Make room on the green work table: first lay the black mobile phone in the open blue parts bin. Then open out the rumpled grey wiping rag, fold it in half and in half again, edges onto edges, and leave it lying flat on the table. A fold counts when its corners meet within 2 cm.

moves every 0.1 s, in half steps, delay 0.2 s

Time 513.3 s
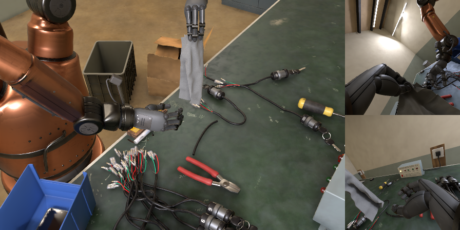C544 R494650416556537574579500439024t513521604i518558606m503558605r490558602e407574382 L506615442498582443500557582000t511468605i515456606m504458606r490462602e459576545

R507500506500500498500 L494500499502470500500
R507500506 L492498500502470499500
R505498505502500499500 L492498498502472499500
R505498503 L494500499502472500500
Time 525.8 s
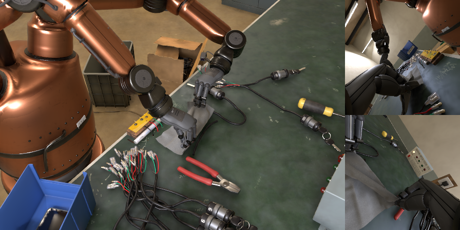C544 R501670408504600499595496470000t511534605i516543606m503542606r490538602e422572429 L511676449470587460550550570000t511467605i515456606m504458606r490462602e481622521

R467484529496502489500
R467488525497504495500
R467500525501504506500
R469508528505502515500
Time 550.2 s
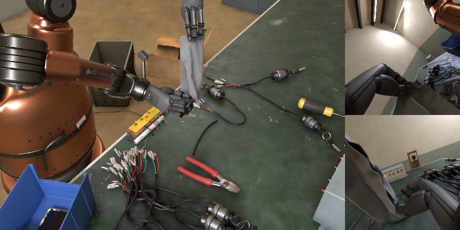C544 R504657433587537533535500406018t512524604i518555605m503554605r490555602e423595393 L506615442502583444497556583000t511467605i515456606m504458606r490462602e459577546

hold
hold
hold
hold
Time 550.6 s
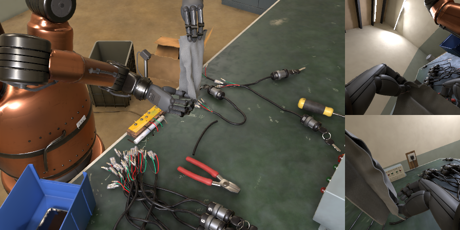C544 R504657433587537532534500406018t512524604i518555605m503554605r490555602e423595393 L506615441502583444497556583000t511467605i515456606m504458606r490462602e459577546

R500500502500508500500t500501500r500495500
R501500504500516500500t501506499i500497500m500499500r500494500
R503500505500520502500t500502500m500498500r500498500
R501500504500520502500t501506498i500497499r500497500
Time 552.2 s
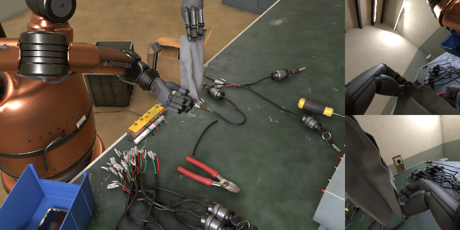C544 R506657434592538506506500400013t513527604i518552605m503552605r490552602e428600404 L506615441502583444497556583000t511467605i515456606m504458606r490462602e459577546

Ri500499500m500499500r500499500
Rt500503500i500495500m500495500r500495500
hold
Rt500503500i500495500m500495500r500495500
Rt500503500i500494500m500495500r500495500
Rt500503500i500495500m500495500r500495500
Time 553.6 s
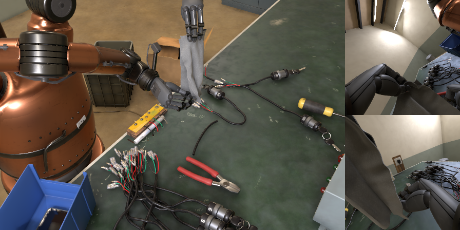C544 R506657434592538506506500400000t512532605i518542605m503539606r490538602e428600404 L506615441502583444497556583000t511467605i515456606m504458606r490462602e459577546

Rt502515495i499493498m501496498
Rt503521492i498489496m501494497
Rt503522491i498487494m501494496
Ri498487495
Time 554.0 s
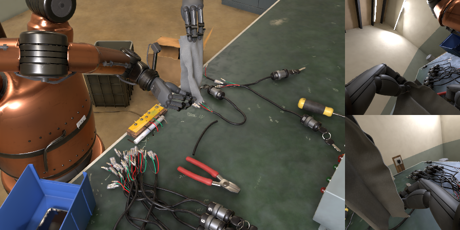C544 R506657434592538506506500400000t512535605i518543606m503539606r490538602e428600404 L506615441502583444497556583000t511467605i515456606m504458606r490462602e459577546

hold
hold
hold
hold
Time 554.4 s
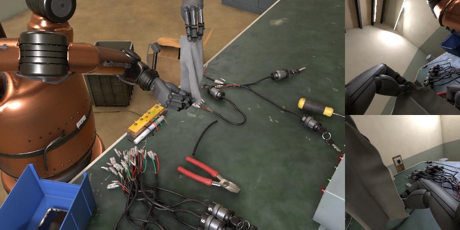C544 R506657434592538506506500400000t510536605i514543606m503539606r490538602e428600404 L506615441502583444497556583000t511467605i515456606m504458606r490462602e459577546

hold
hold
hold
hold
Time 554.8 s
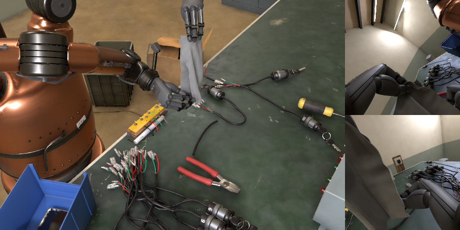C544 R506657434592538506506500400000t510536605i514543606m503539605r490538602e428600404 L506615441502583444497556583000t511467605i515456606m504458606r490462602e459577546

hold
R494498490494492507500 L503504507498504500500
R486494482486486515500 L507510514498508501500
R481492477481482518500 L509518516498512501500
R481492477481480520500 L510522519496516501500
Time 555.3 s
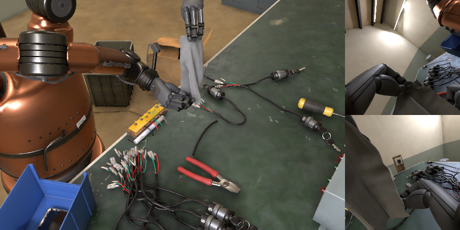C544 R505657432591541508510497401000t510536605i514543606m503539605r490538602e427597402 L506616442501582443498557582000t511467605i515456606m504458606r490462602e459579546

R481492477480480522500 L510524521496518501500
R481490477482480523500 L510524519496516501500
R482488479482480523500 L509526516496516501500
R482486479480480522500 L509526514498516501500
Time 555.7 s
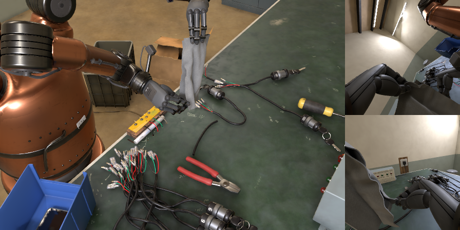C544 R500656427581558514527485405000t510536605i514543606m503539605r490538602e422588396 L508621447493581441508559580000t511467605i515456606m504458606r490462602e463587546

R484486482481478520500 L509528512498514501500
R483484484481478520500e472462481 L507528512496514501500
R485484486480480522500 L506530512496516501500
R486482489480480522500 L506532512498516501500
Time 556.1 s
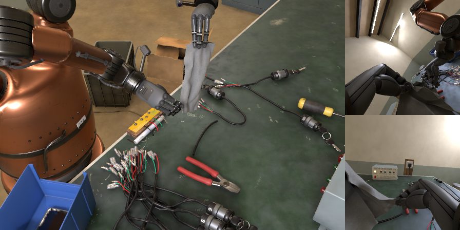C544 R496654423570570516542477412000t510536605i514543606m503539605r490538602e416579392 L510626450487579440515561578000t511467605i515456606m504458606r490462602e467594545

R486482489480480522500 L504532509498514501500
R486480489483480521500 L503532507496514501500
R488480491483480521500 L503534505496516501500
R489480493480480522500 L503536503496516501500
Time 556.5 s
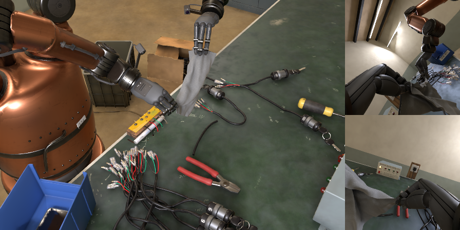C544 R493651421555582514559473423000t510536605i514543606m503539605r490538602e411570392 L511633452479577440523563574000t511467605i515456606m504458606r490462602e471602542

R491478496480480522500 L501536502496516501500
R493478496480480522500 L500536502498516501500
R493480496480480522500 L500534498498514501500
R494480499480480522500 L499534498498514501500
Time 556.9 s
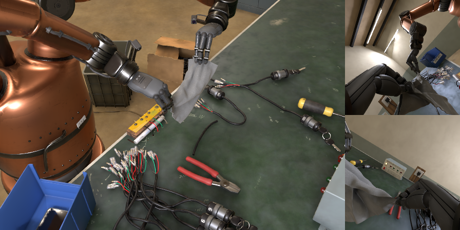C544 R490647419540591508573474437000t510536605i514543606m503539605r490538602e406562394 L511641453471575440532566568000t511467605i515456606m504458606r490462602e475609537

R493480503481480520500 L497536497496514501500
R495478503483480521500 L497534495496514501500
R495482503485482519500 L497532493498514501500
R497484503486484515500 L497526493498512501500
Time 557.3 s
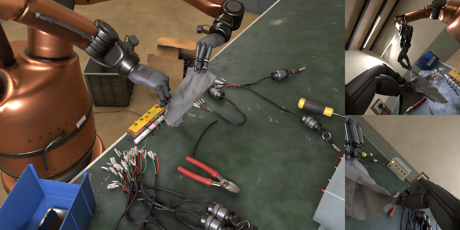C544 R488643419525597499585478453000t510536605i514543606m503539605r490538602e403557398 L511649452464573442538568562000t511467605i515456606m504458606r490462602e478616531

R498492501 L497516497
R498496501497498503500 L498506500500502500500
hold
L500498500
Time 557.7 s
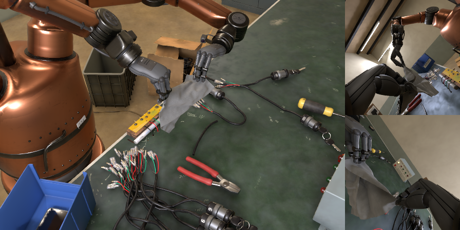C544 R487640419516598494591483462000t510536605i514543606m503539605r490538602e402555400 L510654451460572443541570559000t511467605i515456606m504458606r490462602e479619527

hold
R500500500
L500498500
R500502498
L500498500
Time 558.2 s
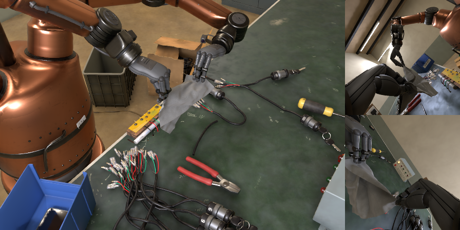C544 R487640419516599493591483462000t510536605i514543606m503539605r490538602e402555400 L510653451459572444542569559000t511467605i515456606m504458606r490462602e479619527

hold
hold
R493496504505498513500
R488494509511498525500 L498500501
R487492513512498529500
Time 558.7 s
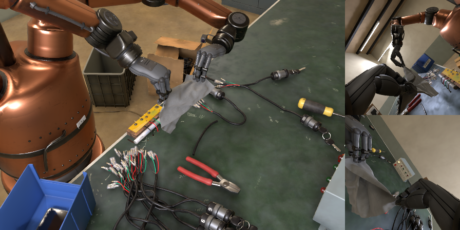C544 R487641419514599494591484462000t510536605i514543606m503539605r490538602e402555400 L510653451459572444542569559000t511467605i515456606m504458606r490462602e479619527

R485494511513498532500 L495500503
R488496509513498532500 L491502504
R492500508514498530500 L484506507
R496508507511498523500 L487520505500500498500
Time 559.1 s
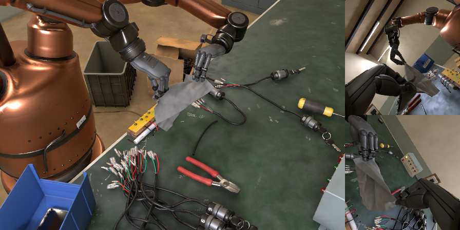C544 R484639422492600503592508463000t510536605i514543606m503539605r490538602e402557398 L509654452459572444541569559000t511467605i515456606m504458606r490462602e479619528

R501516502507498516500 L491534502503500497500
R511520496504500511500 L497540497505502495500
R518522494504500507500 L499538494508502494500
R523520489 L501530494507500496500
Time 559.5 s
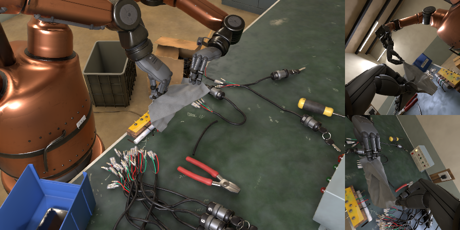C544 R483641423477597509590525465000t510536605i514543606m503539605r490538602e407562396 L507659452461573445543568560000t511467605i515456606m504458606r490462602e478621529

R526518484500496500500 L503522495507500496500
R529518482 L503520495505500495500
R531520481500496500500 L503520495505500495500
R531520481499496496500 L505520497508500494500
